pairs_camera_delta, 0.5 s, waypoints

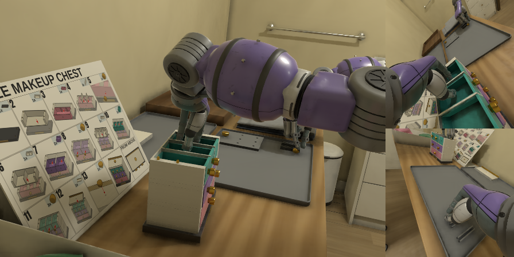R 327 48 1168, 4 100 4, -91 5 -40, 0, tips 15 37 124, 16 57 126, 6 43 74, -10 41 66. L -7 40 789, -20 92 34, -22 29 -93, 24, tips 15 -27 124, 21 -66 125, 4 -66 125, -13 -67 122. Base. Camera 426, 9 -94 -32

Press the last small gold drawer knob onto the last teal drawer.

R: position x=-4 y=-6 z=+10 thumb thumb_x=+0 thumb_y=+0 thumb_z=+0 index index_x=-1 index_y=+0 index_z=+0 middle middle_x=+0 middle_y=+0 middle_z=+0 ring ring_x=+0 ring_y=+0 ring_z=+0 | L: grip=+1 thumb thumb_x=+0 thumb_y=+0 thumb_z=+0 index index_x=+0 index_y=+0 index_z=+0 middle middle_x=+0 middle_y=+0 middle_z=+0 ring ring_x=+0 ring_y=+0 ring_z=+0 | base forward=+0 left=+0 turn_left=+0.0
